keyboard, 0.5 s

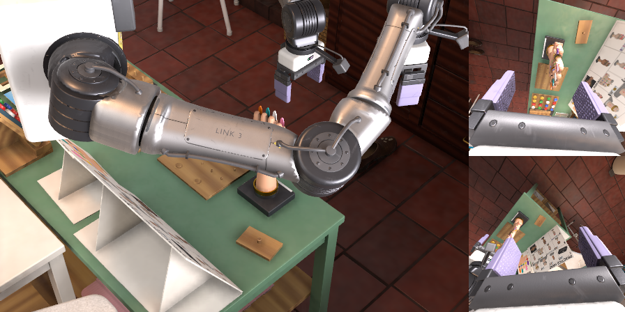R 290 791 1013, 0 100 0, 14 0 -99, 94. L 131 968 1233, 0 100 0, -73 0 -69, 94. Camera 1350, -1 69 72, 100 2 0

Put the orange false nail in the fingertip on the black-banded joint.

esc
